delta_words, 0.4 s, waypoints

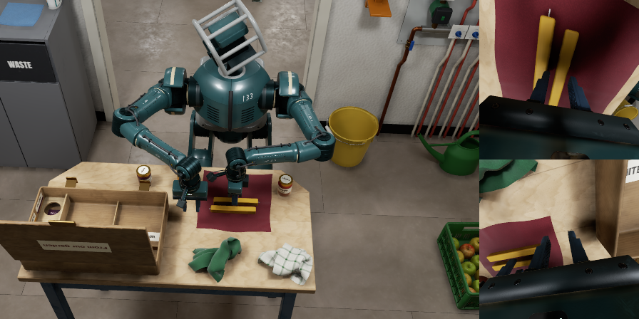R -116 1500 1087, 0 100 0, -100 0 2, 32. L 31 1548 1171, 0 100 0, 3 0 100, 33. Base. Camera 1586, 2 75 66, 100 -3 0

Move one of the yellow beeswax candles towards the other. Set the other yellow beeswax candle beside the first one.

R right 0 L left 2 up 2 near 11 tipaway 0 open 28 B500500500
